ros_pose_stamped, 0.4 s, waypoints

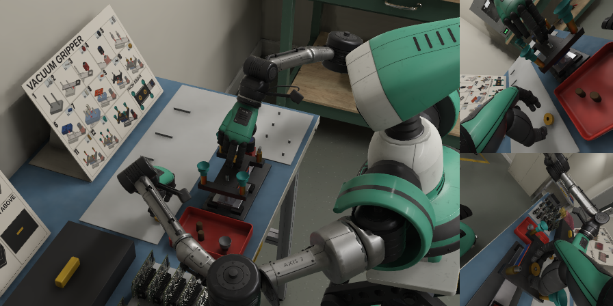R 436 -19 107, 17 -1 -99, -3 100 -1, 24, tips 14 30 124, 24 69 125, 6 69 125, -10 40 62, -21 39 56. L 571 146 54, 16 -1 -99, 0 100 -1, 40, tips 15 -20 125, 24 -74 126, 6 -74 125, -10 -40 66, -21 -39 60. Base. Camera 28 1088 1169, 27 -70 -66, -93 -37 0
right_pose: {position: {x: 0.4360, y: -0.0190, z: 0.1074}, orientation: {x: -0.016, y: 0.996, z: -0.004, w: 0.083}}
right_gripper: {position: 0.0243}
right_thumb: {thumb_x: 0.0140, thumb_y: 0.0298, thumb_z: 0.1241}
right_index: {index_x: 0.0240, index_y: 0.0691, index_z: 0.1254}
right_middle: {middle_x: 0.0056, middle_y: 0.0690, middle_z: 0.1252}
right_ring: {ring_x: -0.0100, ring_y: 0.0398, ring_z: 0.0622}
right_little: {little_x: -0.0213, little_y: 0.0390, little_z: 0.0561}
left_pose: {position: {x: 0.5709, y: 0.1460, z: 0.0542}, orientation: {x: 0.002, y: 0.997, z: -0.004, w: 0.082}}
left_gripper: {position: 0.0395}
left_thumb: {thumb_x: 0.0152, thumb_y: -0.0196, thumb_z: 0.1246}
left_index: {index_x: 0.0236, index_y: -0.0742, index_z: 0.1256}
left_middle: {middle_x: 0.0062, middle_y: -0.0742, middle_z: 0.1254}
left_ring: {ring_x: -0.0098, ring_y: -0.0402, ring_z: 0.0661}
left_little: {little_x: -0.0215, little_y: -0.0391, little_z: 0.0596}
base: {forward: 0.0000, left: 0.0000, turn_left: 0.000}

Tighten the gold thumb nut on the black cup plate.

right_pose: {position: {x: 0.4379, y: -0.0183, z: 0.1074}, orientation: {x: -0.412, y: 0.907, z: 0.038, w: 0.076}}
right_gripper: {position: 0.0216}
right_thumb: {thumb_x: 0.0149, thumb_y: 0.0306, thumb_z: 0.1241}
right_index: {index_x: 0.0241, index_y: 0.0660, index_z: 0.1254}
right_middle: {middle_x: 0.0066, middle_y: 0.0666, middle_z: 0.1251}
right_ring: {ring_x: -0.0100, ring_y: 0.0398, ring_z: 0.0662}
right_little: {little_x: -0.0213, little_y: 0.0390, little_z: 0.0601}
left_pose: {position: {x: 0.5706, y: 0.1461, z: 0.0542}, orientation: {x: 0.002, y: 0.997, z: -0.004, w: 0.082}}
left_thumb: {thumb_x: 0.0153, thumb_y: -0.0194, thumb_z: 0.1246}
left_index: {index_x: 0.0235, index_y: -0.0737, index_z: 0.1258}
left_middle: {middle_x: 0.0062, middle_y: -0.0744, middle_z: 0.1254}
left_ring: {ring_x: -0.0101, ring_y: -0.0404, ring_z: 0.0648}
left_little: {little_x: -0.0213, little_y: -0.0391, little_z: 0.0597}
base: {forward: 0.0000, left: 0.0005, turn_left: 0.000}
